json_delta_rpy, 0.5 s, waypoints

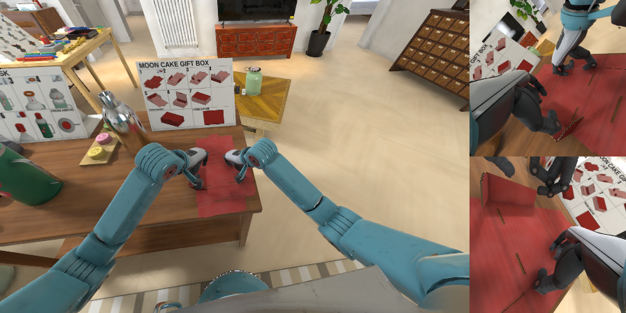R 525 -71 758, 0 0 -100, 87 49 1, 29, tips 16 16 107, 16 78 108, 6 44 75. L 497 50 826, 5 -2 -100, -89 45 -5, 23, tips 16 -20 107, 17 -72 108, 6 -44 74. Base. Camera 172 -13 1286, 63 -11 -77, -17 -99 0

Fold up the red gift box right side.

{"right": {"position": {"x": 0.0, "y": -6.7, "z": 21.6}, "rotation": {"roll": 0.2, "pitch": 0.0, "yaw": 3.7}, "grip": 0.33, "thumb": {"thumb_x": 2.0, "thumb_y": -1.6, "thumb_z": -0.1}, "index": {"index_x": -0.9, "index_y": 2.0, "index_z": 0.9}, "middle": {"middle_x": 0.0, "middle_y": -0.7, "middle_z": -0.9}}, "left": {"position": {"x": 8.0, "y": -4.4, "z": -1.5}, "rotation": {"roll": 0.7, "pitch": 1.7, "yaw": -10.4}, "grip": 0.13, "thumb": {"thumb_x": 0.8, "thumb_y": -5.8, "thumb_z": 0.1}, "index": {"index_x": 0.9, "index_y": 9.6, "index_z": 0.0}, "middle": {"middle_x": 0.0, "middle_y": 0.6, "middle_z": -0.4}}, "base": {"forward": -0.4, "left": 0.4, "turn_left": 0.0}}
